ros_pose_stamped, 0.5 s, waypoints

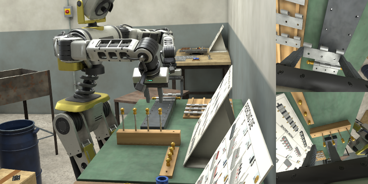R 511 -342 205, -16 50 -85, -96 -29 0, 33. L 313 243 80, 0 1 -100, -96 -29 -1, 100. Base. Camera 1067 -1470 511, -47 86 -22, 88 47 -5
right_pose: {position: {x: 0.5107, y: -0.3424, z: 0.2050}, orientation: {x: -0.773, y: 0.572, z: 0.221, w: 0.163}}
right_gripper: {position: 0.0325}
left_pose: {position: {x: 0.3132, y: 0.2432, z: 0.0795}, orientation: {x: -0.804, y: 0.595, z: 0.000, w: 0.003}}
left_gripper: {position: 0.0998}
base: {forward: 0.0000, left: 0.0000, turn_left: 0.000}

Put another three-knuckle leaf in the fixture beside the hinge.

right_pose: {position: {x: 0.5106, y: -0.3422, z: 0.2051}, orientation: {x: -0.773, y: 0.572, z: 0.220, w: 0.163}}
left_pose: {position: {x: 0.2883, y: 0.2157, z: 0.0582}, orientation: {x: -0.803, y: 0.596, z: 0.001, w: 0.001}}
left_gripper: {position: 0.0910}
